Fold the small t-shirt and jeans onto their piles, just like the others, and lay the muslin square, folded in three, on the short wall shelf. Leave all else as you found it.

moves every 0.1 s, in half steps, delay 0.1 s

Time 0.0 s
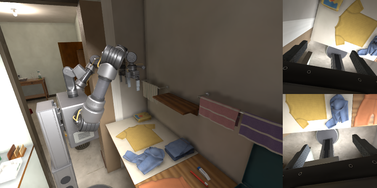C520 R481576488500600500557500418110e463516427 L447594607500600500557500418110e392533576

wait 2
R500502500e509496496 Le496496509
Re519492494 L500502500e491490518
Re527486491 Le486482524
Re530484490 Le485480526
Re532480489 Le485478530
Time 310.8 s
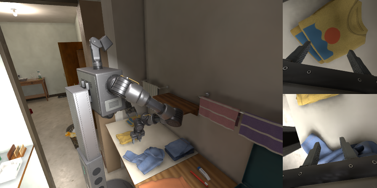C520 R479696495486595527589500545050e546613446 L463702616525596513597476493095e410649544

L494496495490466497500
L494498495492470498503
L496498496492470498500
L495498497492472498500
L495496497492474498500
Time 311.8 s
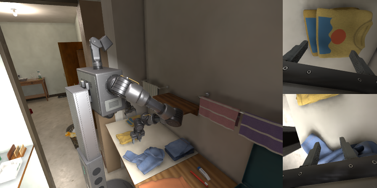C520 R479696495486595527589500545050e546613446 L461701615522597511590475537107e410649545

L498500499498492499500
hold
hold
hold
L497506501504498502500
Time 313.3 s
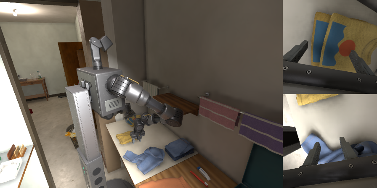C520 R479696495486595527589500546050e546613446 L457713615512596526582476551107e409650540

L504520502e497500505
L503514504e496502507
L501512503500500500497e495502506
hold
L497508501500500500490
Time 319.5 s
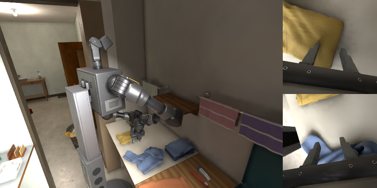C520 R479696495486595527589500545050e546613446 L468718552476596487586527543054e411649542

L498512499503500499497
L498506499502500501507
L498504499499500502490
L496500498498500504500
L496500498497500505484
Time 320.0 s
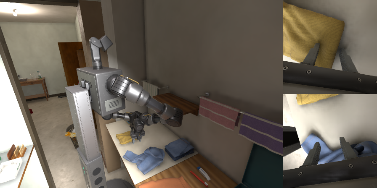C520 R479696495486595527589500545050e546613446 L467719552475596487586528543043e412649541

L496500498496500507500
L496500498496498507490
L496500498496500507490
L496500498496500507503
hold
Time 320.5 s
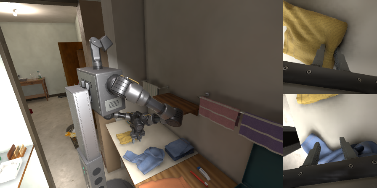C520 R479696495486595527589500545050e546613446 L467719552469594484584535542025e415648542

Le492502498
L497502501500500500493
L497502501500500500490
L498502499499500502490
hold
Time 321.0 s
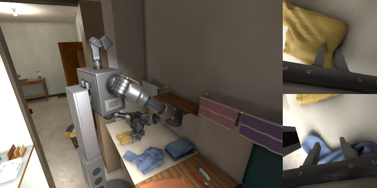C520 R479696495486595527589500545050e546613446 L466719552468593484583536542018e414648542

L500500500499500502503e495502497
L500500500500500500496e491504496
Le495502497
L500502500499500502490
L500502500498500504490
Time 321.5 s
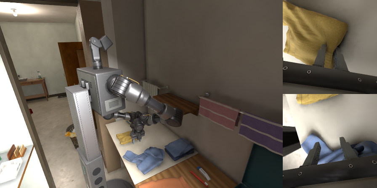C520 R479696495486595527589500546050e546613446 L466720552467593483583537542013e414648542

L501502498499500502494
hold
L498502499
hold
hold
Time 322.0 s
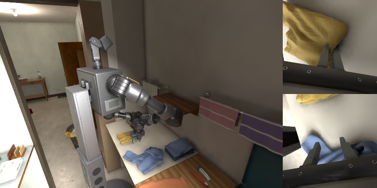C520 R479696495486595527589500545050e546613446 L466719551466593483583538542009e414648542

hold
L497492501502500496500
L494482499504500493500
L490472497506500487500
L489466495508500484500
L487460496509500482500
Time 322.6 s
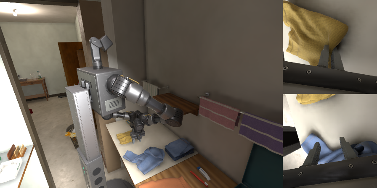C520 R479696495486595527589500546050e546613446 L465716551472595486585532543008e407650542

L489454495507500481500
L490454497507500481500e444510510
L492454498509500482500e449506513
L496456500509500482500
L502456501509500482500
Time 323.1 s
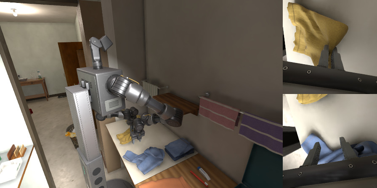C520 R479696495486595527589500546050e546613446 L463705550487599493588515545008e394652546

L504458504510500480500
L504456509510500480500
L504456511510500480500
L505456512510500480500
L507458513510500480500
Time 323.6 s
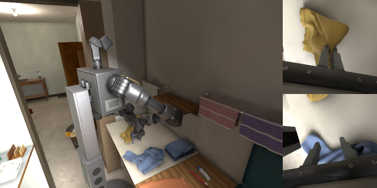C520 R479696495486595527589500546050e546613446 L464694552503600502589496545008e387652553

L507458513509500482500
L505458512508500484500
L505458512507500486500
L507458517506500487500
L509456527504500487500
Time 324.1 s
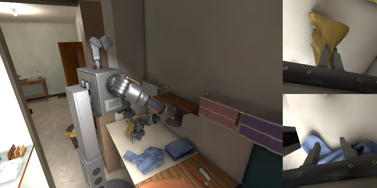C520 R479696495486595527589500545050e546613446 L465683555518598509588480544008e383650562

L510454534504500488500
L510452543505498489500
L513454551504498491500
L513456558504498491500
L514460561504498493500
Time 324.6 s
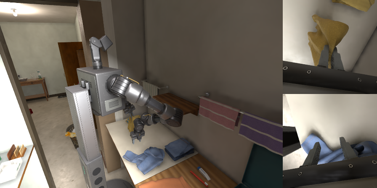C520 R479696495486595527589500545050e546613446 L468672565526596513585471544008e384649566

L516464562504500493500
L514472561
L513480560502498496500
L512488562
L513494564
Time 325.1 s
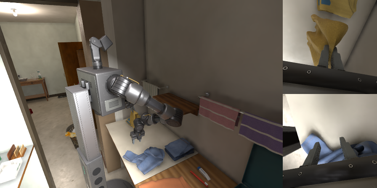C520 R479696495486595527589500545050e546613446 L471665580530594514583466544008e389649567

L514496570502498501500
L514496574
L516494580
L516496580500498500500
L517494578
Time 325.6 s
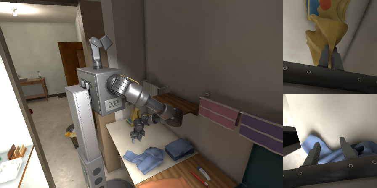C520 R479696495486595527589500545050e546613446 L475664598530594515583467545008e398648566

L516496575503496499500
L514496570
L512498557
L508498547
L505498536
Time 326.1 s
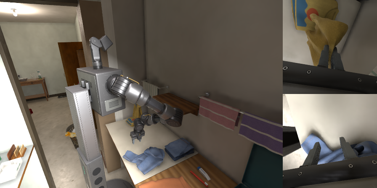C520 R479696495486595527589500545050e546613446 L478664614530594516582466546008e408645568

L503498521
hold
hold
hold
hold
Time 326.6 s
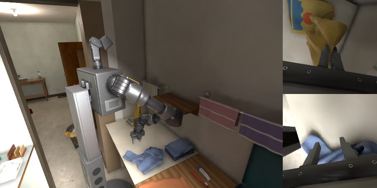C520 R479696495486595527589500545050e546613446 L479663618530594516582466546008e409645569

hold
hold
hold
hold
hold
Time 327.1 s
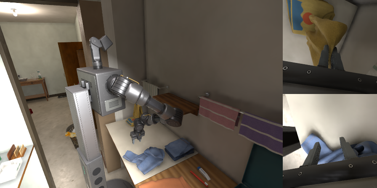C520 R479696495486595527589500545050e546613446 L479663618530594516582466546008e409645569

hold
hold
hold
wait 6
Le506504483
Le512508468
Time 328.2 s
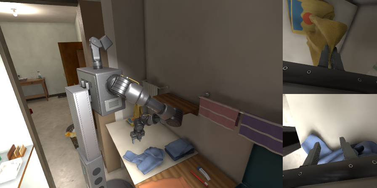C520 R479696495486595527589500545050e546613446 L479663618530594516582466546008e409645568

Le517508462
Le518506464
Le519502467
Le522500469
Le523498471
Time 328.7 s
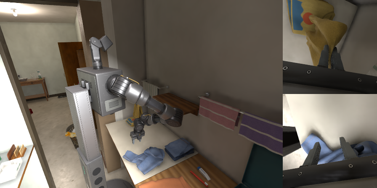C520 R479696495486595527589500546050e546613446 L479663618530594516582466546008e414646559

Le527496473
L504498502501498498500e524496479
L507500508502498496500e515496487
L513500513505500494500
L518500518507502490500
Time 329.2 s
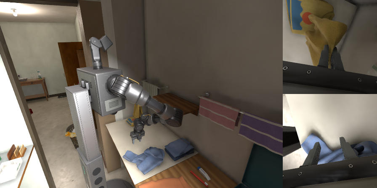C520 R479696495486595527589500546050e546613446 L480663619531594517581465547008e418645555

L521500520509500487500
L526500524510500485500
L528500525511500483500
L530500529511502483500
L530500526511500483500
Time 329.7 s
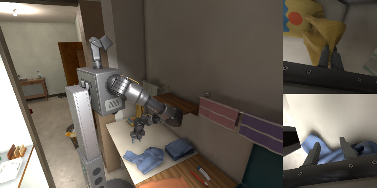C520 R479696495486595527589500545050e546613446 L486664625541588524577452543008e420645554

L529500528511500483500
L527500522510500485500
L523498521509500487500
L519498516508500488500e504500500
L515498514507500490500
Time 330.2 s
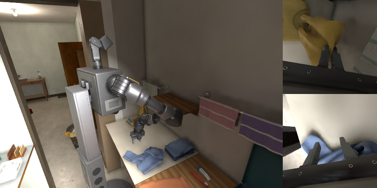C520 R479696495486595527589500545050e546613446 L493664631552580530570440539008e422644553

L510498512506500492500
hold
hold
hold
hold
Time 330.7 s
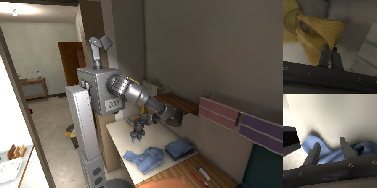C520 R479696495486595527589500545050e546613446 L494664632555577533567436537008e422644553

hold
hold
hold
hold
hold
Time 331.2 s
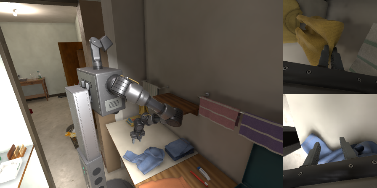C520 R479696495486595527589500545050e546613446 L494664632555577533567436537008e422644553

hold
L500500500
hold
hold
hold
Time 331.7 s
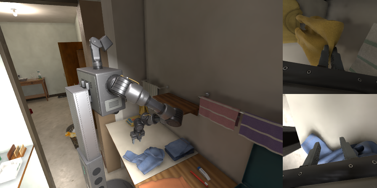C520 R479696495486595527589500545050e546613446 L494664632555577533567436537008e422644553

hold
hold
hold
hold
hold
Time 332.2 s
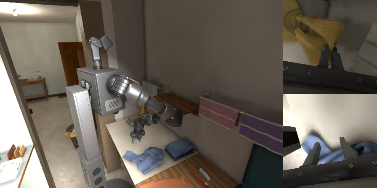C520 R479696495486595527589500545050e546613446 L494664632555577533567436537008e422644553

hold
hold
hold
hold
hold
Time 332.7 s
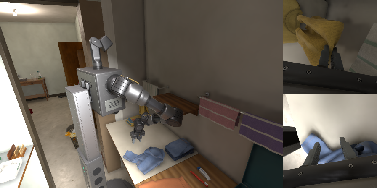C520 R479696495486595527589500545050e546613446 L494664632555577533567436537008e422644553

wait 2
L505504503
L513510506
L520516510498502499500
L521520511
L521522508
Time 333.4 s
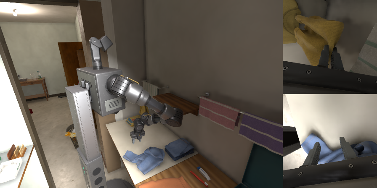C520 R479696495486595527589500545050e546613446 L497666634556577532568436537008e423643555

L513522504
L506524501
L498526499
L494526499
L490522497
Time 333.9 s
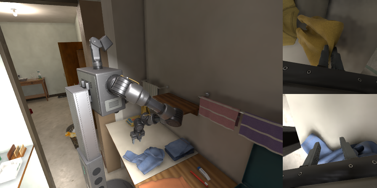C520 R479696495486595527589500545050e546613446 L499672635556577532568436536008e422644556

L486514493
L481506488
L474502485
L469500482499500502500
L463500479
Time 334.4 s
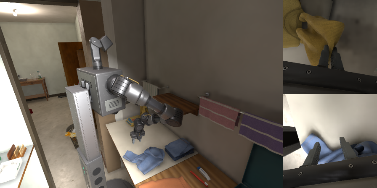C520 R479696495486595527589500545050e546613446 L495675632556577532568436536008e420645552

L461502480
L457506479501500503500e472512475
L457508479e466514483
L456510476501500503500e465514480
L456512476e470512476
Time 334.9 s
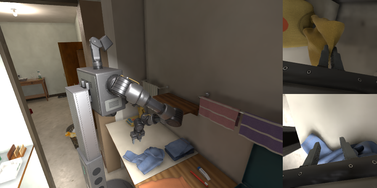C520 R479696495486595527589500545050e546613446 L485676627554578532569437537008e413648546

L462512479501500503500e472508479
L470510483e476506486
L485506490e488504492
L493502496e496502498
hold
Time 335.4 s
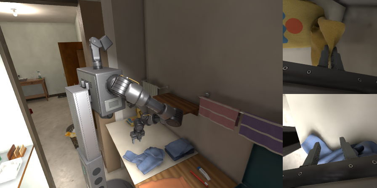C520 R479696495486595527589500545050e546613446 L477678623553579532570438536008e408650542

hold
hold
hold
L493504496
L485510495
L474518489502500501500
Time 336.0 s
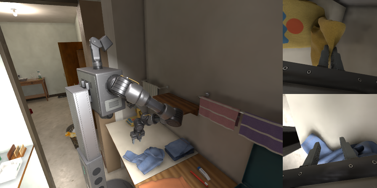C520 R479696495486595527589500545050e546613446 L477679623553579532570438536008e408650541

L470522485501500503500
L464524482
L464526482501500503500
L464528482
L467532481
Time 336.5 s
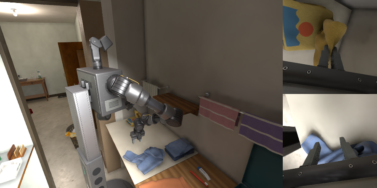C520 R479696495486595527589500545050e546613446 L469684619551579533571439536008e402651536

L468536484
L470542483499500502500
L470548483
L472550484499500502500
L475548488499500502500
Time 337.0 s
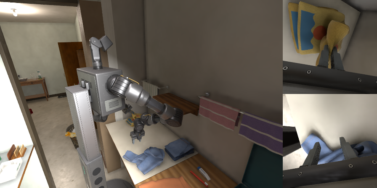C520 R479696495486595527589500545050e546613446 L461694615550580532572440536008e395652531

L480542490
L486536493499500502500
L489530495499500502500
L493524496
L493522496499500502500
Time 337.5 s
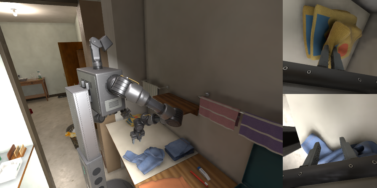C520 R479696495486595527589500545050e546613446 L457704613549581532572442537008e391652530

L495518497
L496512498499500502500
hold
L498502499
hold
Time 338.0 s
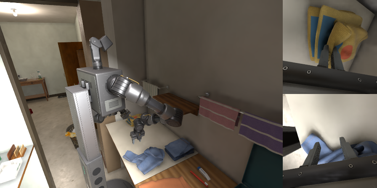C520 R479696495486595527589500545050e546613446 L456707612548582531573443537008e391652530

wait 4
L498502499500498500511
L497502496502496501500
L496502496501496503523
L496500496501496503500
L495500497500496500512
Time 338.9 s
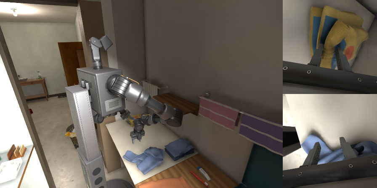C520 R479696495486595527589500545050e546613446 L456707612547582533573443538033e390652528

L496502496500496500500
L493502496502496501505
L492502494501496503500
L489502495
L488504492
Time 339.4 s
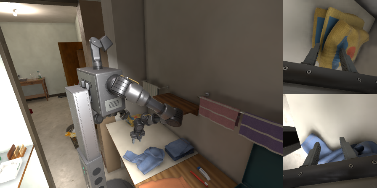C520 R479696495486595527589500545050e546613446 L454708610545582535572444541049e389652526

L484506492499500502500
L479508487e481498493
L476508486499500502505
L472508484499500502500
L476506486499500502503
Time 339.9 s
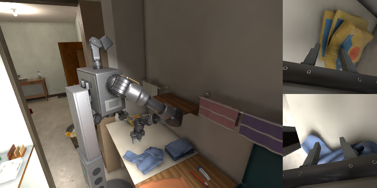C520 R479696495486595527589500546050e546613446 L449709607544583534573445541054e385652524

L479506487498500504500
L484504492498500504497
L491494496496500503500
L494484499496500504500
L498472499496500507500
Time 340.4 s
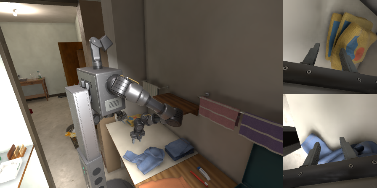C520 R479696495486595527589500545050e546613446 L445709605541585532574448542051e383651522

L500466500496500507497
L500466500496500507500
L500472500497500505500
L499484502
hold
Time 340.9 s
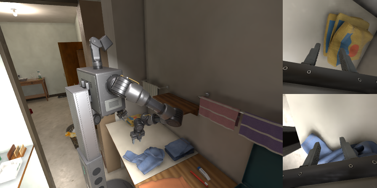C520 R479696495486595527589500545050e546613446 L445702605537588531577453543048e385652523

hold
hold
L503496499501506503503
L504494500502514505495
L506492501505520507500
L507492504507522508493
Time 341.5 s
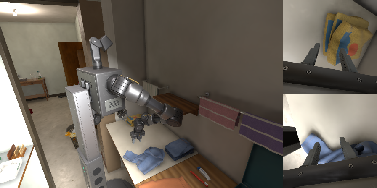C520 R479696495486595527589500545050e546613446 L446701606537588529580454538044e385652525

L509488504508526511500
L509486504508528511496
L512488504508532511500
L513488504510534512496
L513488504510536512500
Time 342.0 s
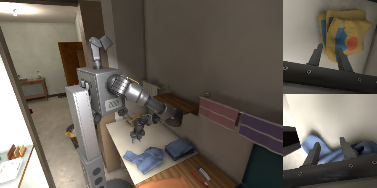C520 R479696495486595527589500545050e546613446 L448698607536589527590460515032e384653531

L513488504510536512496
L513490504510534512500
L514490503510534512497
L514492503510534512500
L513496504508532511497
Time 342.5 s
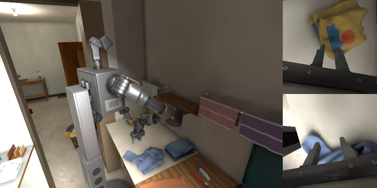C520 R479696495486595527589500545050e546613446 L451696608534591525594469484025e386653537

L514500507509532509500
L515500510507532508497
L516502508507532508500
L519500507507534508497
L519502507509536509500e511498537
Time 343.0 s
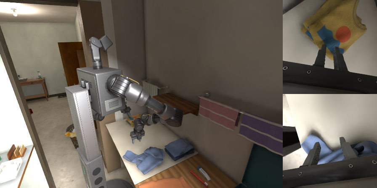C520 R479696495486595527589500545050e546613446 L455695609533592522587478457016e389653543

L519500507509536509500e512496539
L518502509509536509500
L519502507507536508495
L519504507507534508500
L521504508507532508500
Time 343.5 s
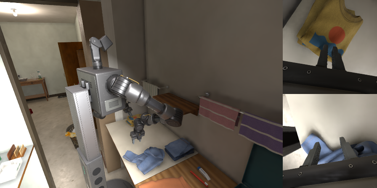C520 R479696495486595527589500545050e546613446 L460696611533593518571488431011e392652552

L518504509507530508500
L516504508505528507500
L514504507504522506500
L513504504503518504503
L512504504503514504500
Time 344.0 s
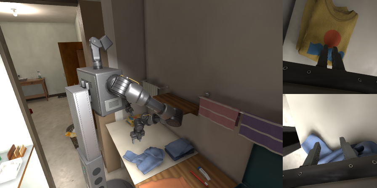C520 R479696495486595527589500545050e546613446 L464697613531594515554496416011e394650560

L507506504502510501495
L507510504
L507516504
L505524503
L505530503
